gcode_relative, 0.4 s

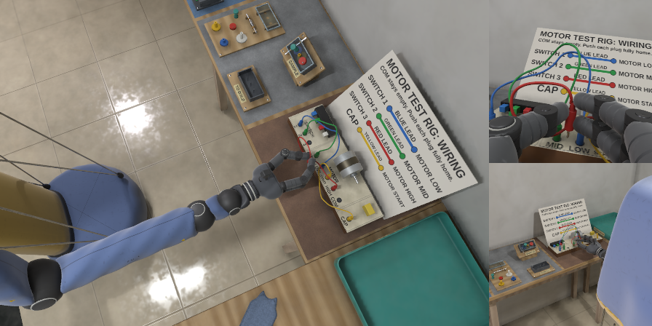R 943 -345 112, 100 9 1, 9 -99 6, 4, tips 0 -13 177, 15 13 176, -15 14 177. Base. Camera 654 -548 1081, 11 27 -96, 92 -39 0

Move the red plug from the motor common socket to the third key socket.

G91 G1 X20.0 Y54.3 Z-14.3 A-0.8 B-0.3 C0.7 S0.0
